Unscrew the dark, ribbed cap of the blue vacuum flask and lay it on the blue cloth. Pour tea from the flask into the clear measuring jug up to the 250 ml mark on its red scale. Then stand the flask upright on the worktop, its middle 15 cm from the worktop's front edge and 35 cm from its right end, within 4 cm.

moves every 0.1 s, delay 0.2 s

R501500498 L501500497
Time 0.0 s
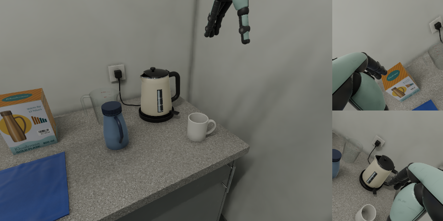C531 R533514363500600500451500587096t515488623i521606624m504606625r487607622e609497294 L409505339499600500549500413096t515512623i521394624m504394625r487393622e398508257

hold
Li501500500r500511501
Li502500500m501500500r500542494
Li502500500m502500500r502563467
Lr503549448
Lr502521457
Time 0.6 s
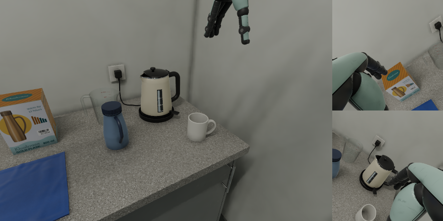C531 R533514363500600500451500587096t515488623i521606624m504606625r487607622e609497294 L409505339500600499549500413096t515512623i523395624m505394625r487425619e398508257

Lr501502478
Lr500500492
hold
Rt500499499i500502499
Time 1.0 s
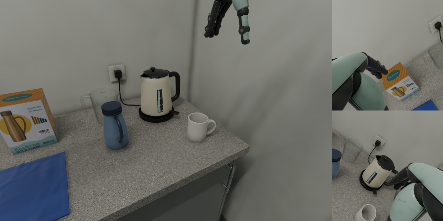C531 R533514363500600500451500587096t515488623i521606624m504606625r487607622e609497294 L409505339500600499549500413096t515512623i523394624m506394625r490460568e398508257

Rt500492497i500509496m500505498r500502499
Rt499485492i500518489m500514492r500509495
Rt501480487i500521486m500516489r500516490
Rt500484488m500515488r500517488
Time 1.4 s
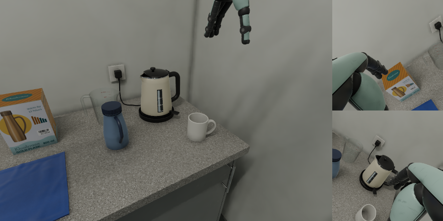C531 R533514363500600500451500587096t515483621i521610623m504609624r487608621e609497294 L409505339500600499549500413096t515512623i523394624m506394625r490460566e398508257

Rt500491492i500509492m500509492
Rm500507494r500507494
Rt500498497i500502497r500505495
hold
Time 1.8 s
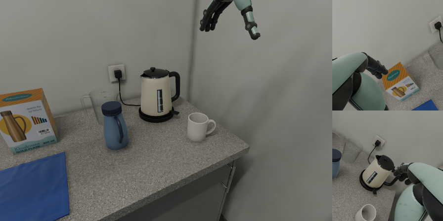C531 R533514363500600500451500587096t515465608i521629609m504627611r487626609e609497294 L409505339500600499549500413096t515512623i523394624m506394625r490460566e398508257

Rr500502498 L504503501500501500500
L508509506500502500500t500499500
L513517512500503500500e507504508
L518523517500504500500i500501500m500501500e507506507
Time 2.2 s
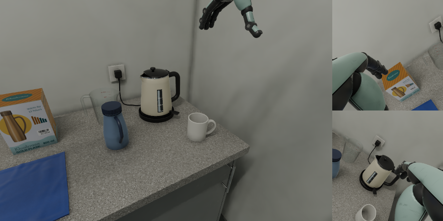C531 R533514363500600500451500587096t515464606i521630607m504630608r487630604e609498294 L410506340500600499548500412096t515512623i523394624m506394625r490460566e399509258

L520526519501505500500e509511513
L522529520501506500500t500498501i500502501m500503500
L522530521500506500500t500500501i501500500m500501500
L523531522500506500500t500498501i501501501m500502500
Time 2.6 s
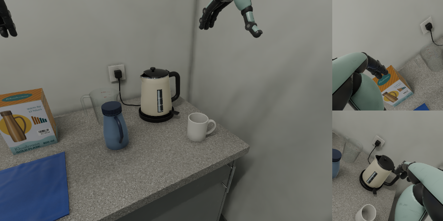C531 R533514363500600500451500587096t515464606i521630607m504630608r487630604e609497294 L417516348499600500542500409096t515511623i523396624m506395625r490460566e400512261

L523530522500506500500t500499500m501500500
L523530521500506499500
L522530521501505499500i500499500
L522530521501505500500t500499500i500501500m500501500
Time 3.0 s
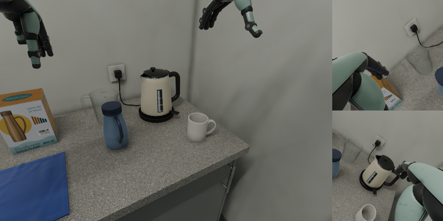C531 R533514363500600500451500587096t515464606i521630607m504630608r487630604e609497294 L427530359499600499533499406096t515509624i524397625m506396625r490460566e406519268

L522529521501506500500t500501500i500501500
L522529520501506500500t500500501e525512516
L522530520500506500500i500497499e527505513
L523529520500506500500e531501512
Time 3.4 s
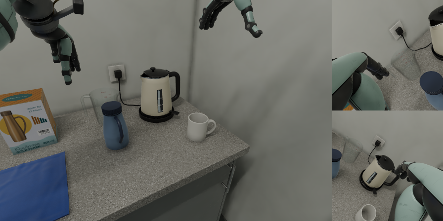C531 R533514363500600500451500587096t515464606i521630607m504630608r487630604e609498294 L436543369500600500525500403096t515510624i524401626m507397625r490460566e413525274

L522527519501505500500e534503513
L520526518501505500500e537507513
L517522514501505500500e536511512
L513517509501504500500
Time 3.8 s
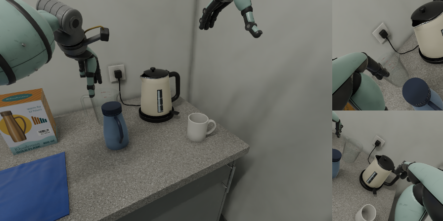C531 R533514363500600500451500587096t515464606i521630607m504630608r487630604e609498294 L446557379500600499517499401095t515509624i524401626m507397625r490460566e424525278

L508511503
L504503498
hold
hold
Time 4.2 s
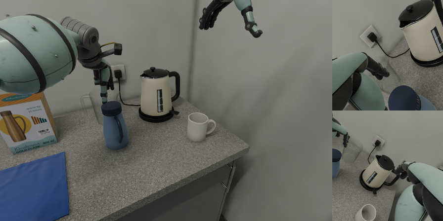C531 R533514363500600500451500587096t515464606i521630607m504630608r487630604e609497294 L450563384500600499512499401095t515509624i524401626m507397625r490460566e430527280

hold
hold
hold
L502499494
hold
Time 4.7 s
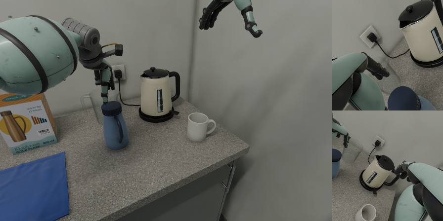C531 R533514363500600500451500587096t515464606i521630607m504630608r487630604e609497294 L451563384500600499512499401095t515509624i524401626m507397625r490460566e430528280

hold
L501499494
hold
L501500495500501500500t500499501i500498499m500502500
L501505496500504500500
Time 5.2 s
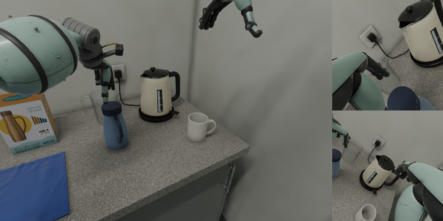C531 R533514363500600500451500587096t515464606i521630607m504630608r487630604e609497294 L451563384500600499512499401095t515509624i524401626m507397625r490460566e430527280

L501511496501507500500t500498501i500497499
L501516497501509500500
L501519497500509500500t500493501i500496499m500503500r500500499
L501520497500507500500t500499500i500496499m500502500r500499500
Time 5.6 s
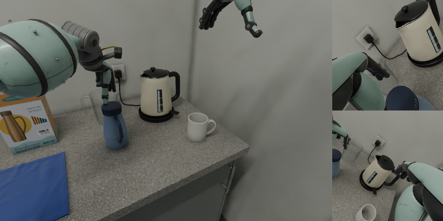C531 R533514363500600500451500587096t515464606i521630607m504630608r487630604e609497294 L451566385500600500505500400092t515507624i523402627m507399625r490460566e428531280

L501518496t500499499i500500499m500502500
L501513495t500501499r500500501
L501509495i500503499
Lt500496501i501500500m500503500r500500499
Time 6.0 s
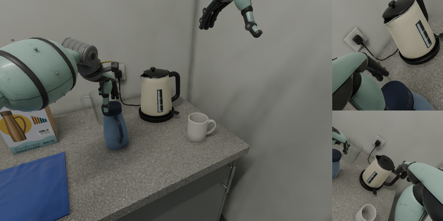C531 R533514363500600500451500587096t515464606i521630607m504630608r487630604e609497294 L451575385500600500497500400088t515504625i523401626m507401625r490459566e427536280

Lt500501500i501500500m500501500r500500499
Lt499500500
Lt500497500i500505500m500503500r500500501
Lt500493500i500508500m500507500
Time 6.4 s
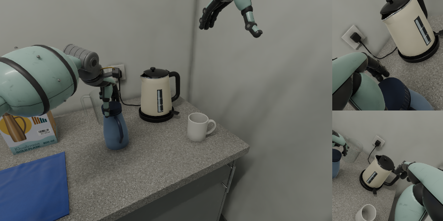C531 R533514363500600500451500587096t515464606i521630607m504630608r487630604e609497294 L451577385500600500497500400086t515503625i524402626m507403625r490460565e426536280

Lt500490500i500510500m500510500
Lt500490500i500510500m500510500
Lt500490500i500510500m500511500
Lt500499500i500501500m500501500
L501499494t500489499i499504500m500505499r500500498
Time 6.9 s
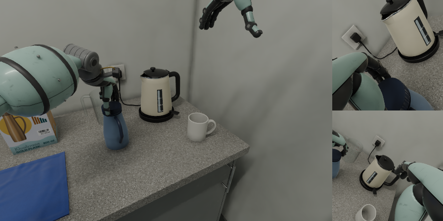C531 R533514363500600500451500587096t515464606i521630607m504630608r487630604e609497294 L451577386500600500497500400064t515492625i524414626m507413625r490460566e427536280

Lt501475497i499510499m500511498r500500497
Lt502468495i498516499m499516497r500500497
Lr500500497
Lt502467493i498520498m500520496r500500497
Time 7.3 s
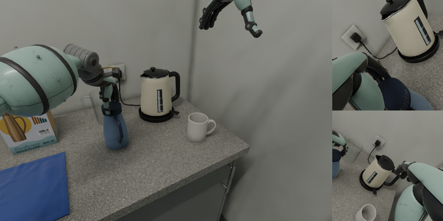C531 R533514363500600500451500587096t515464606i521630607m504630608r487630604e609497294 L451577385500600500497500400061t515490624i524414625m506414625r490460564e426536280

Lt503467493r500500497
Lr500500497
hold
Lr500499497
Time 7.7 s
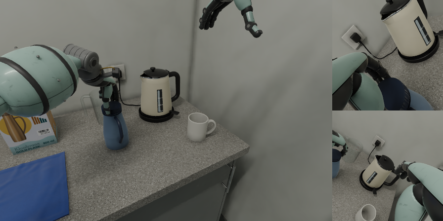C531 R533514363500600500451500587096t515464606i521630607m504630608r487630604e609497294 L451577385500600500497500400060t515490625i524415626m506415625r490459560e426536280

L501497494500503500500
L501494494500506500500
L502491491500510500500t502467493r500499499
L503488484501514500500e496496499
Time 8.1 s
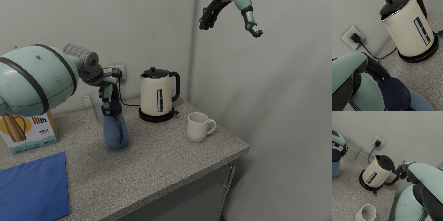C531 R533514363500600500451500587096t515464606i521630607m504630608r487630604e609497294 L451576385500600499494499400060t515490625i524415626m506415625r490459557e426536280

L505488475501517500500e483496494
L506487466501518500500
L508490462500518499500
L508495461500518500500
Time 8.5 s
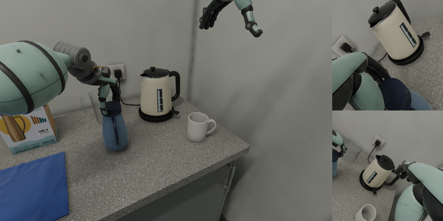C531 R533514363500600500451500587096t515464606i521630607m504630608r487630604e609497294 L453574378499600500472500404060t515490625i524415626m506415625r490458556e415535276

L508496466499519500500
L507496473499519500500
L506497480500519499500
L504498486500519499500
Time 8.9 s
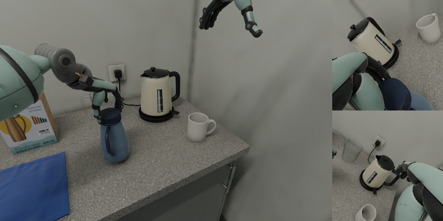C531 R533514363500600500451500587096t515464606i521630607m504630608r487630604e609497294 L456573364499600500446500416060t515491625i524416626m506416625r490458556e404538271

L502498490500519500500i499517498m500517496r500499499e511507507
L502500492499518500500e515505509
L502501493499517500500e517506510
L503503494500515500500
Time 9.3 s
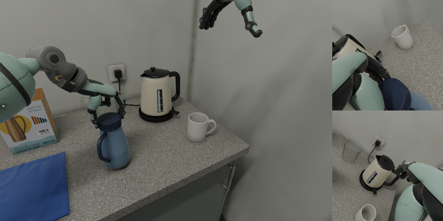C531 R533514363500600500451500587096t515464606i521630607m504630608r487630604e609497294 L456574359500600501424500434060t515491625i524416626m506416625r490457556e404541271

L502503495500512500500
L501503496500509501500
L501500497500505500500
hold
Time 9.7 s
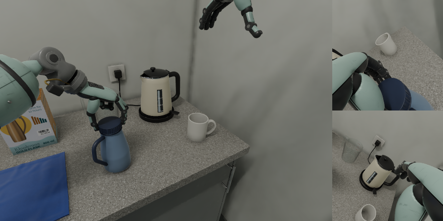C531 R533514363500600500451500587096t515464606i521630607m504630608r487630604e609498294 L457576358500600500412500452060t515491625i524416626m507416625r490457555e407544273

hold
hold
hold
R502501499500500501500
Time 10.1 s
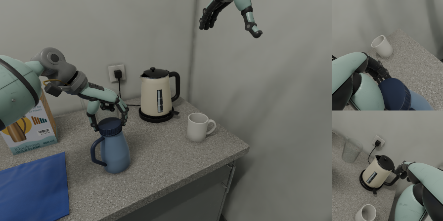C531 R533514363500600500451500587096t515464606i521630607m504630608r487630604e609498294 L457577358501600500411500455060t515491625i524416626m507416625r490457555e408544273

R504504501499501502500
R508508504498501503500e496501507
R511513506498501505500e499505506
R513519508497502508500e502510507
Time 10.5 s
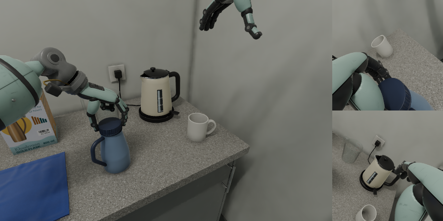C531 R534516364498600499451500587096t515464606i521630607m504630608r487630604e610499294 L457577358500600500411500454060t515491624i524416626m507415625r490457555e408544273

R514525510496502509500e503513508
R514529512495502510500e504516508
R514535512495503512500e506520508
R513541511494503514500e507524508
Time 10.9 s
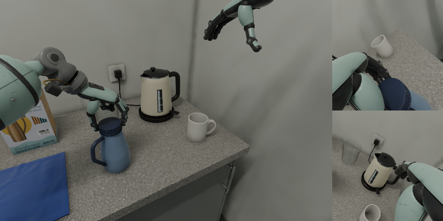C531 R538525369486599494454499589096t515464606i521630607m504630608r487630604e615509295 L457576358500600500411500454060t515491624i524416626m507416625r490457555e408544273

R512546509493503515500e507528508
R508550507492503515500e504527509
R502553505492503515500e502516505
R496557501492503515500e500512505
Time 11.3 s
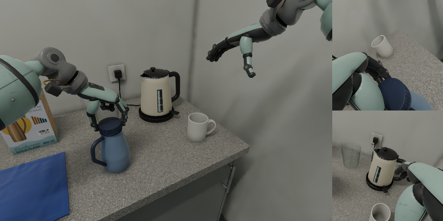C531 R541543375465593485457499590096t515464606i521630607m504630608r487631604e621525296 L457576358500600500411500454060t515491624i524416626m507416625r490457555e408544273

R490560496492502516500
R482559493492501517500
R472554493491501519500
R463549491491501520500e488575523
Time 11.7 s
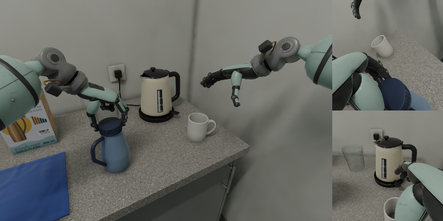C531 R536567378443579476460500592096t515464606i521630607m504630608r487631604e622533298 L457576358501600500411500454060t515491624i524416626m507416625r490457555e408544273

R458546488491501520500
R450539485492500518500e475578520
R447535484492500516500e470567519
R447528482493499514500e467554519
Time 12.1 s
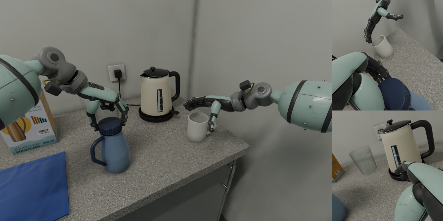C531 R517586375423555467462501592096t515464606i521630607m504630608r487631604e617558304 L457576358500600500411500454060t515491624i524416626m507416625r490457555e408544273

R451520483494499513500e467543518
R456505489495500512500e467535517
R463492495497500511500e468528516
R470488498498500510500e470522515
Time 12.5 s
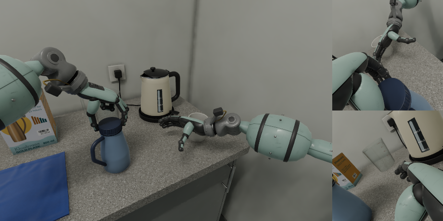C531 R494597369414534461460503591096t515464606i521630607m504630608r487631604e607575310 L457576358500600500411500454060t515491624i524416626m507416625r490457555e408544273

R476489498498500508500e474518513
R482491497498500506500e477514511
R488493497499500505500e481511509
R495496499e485509506
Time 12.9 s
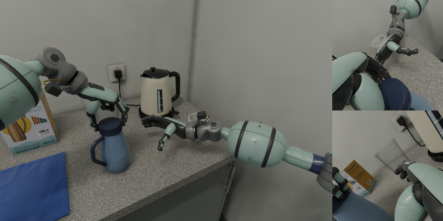C531 R480591368411521460459501591096t515464606i521630607m504630608r487631604e599581313 L457576358501600500411500454060t515491624i524416626m507416625r490457555e408544273

hold
hold
hold
R501499498
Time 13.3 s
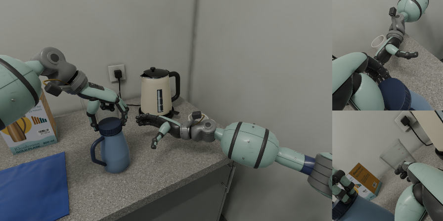C531 R478590368410518459459500591096t515464606i521630607m504630608r487631604e598582314 L457576358500600500411500454060t515491624i524416626m507416625r490457555e408544273

R499500498
R495504496
R489509494
R481514491
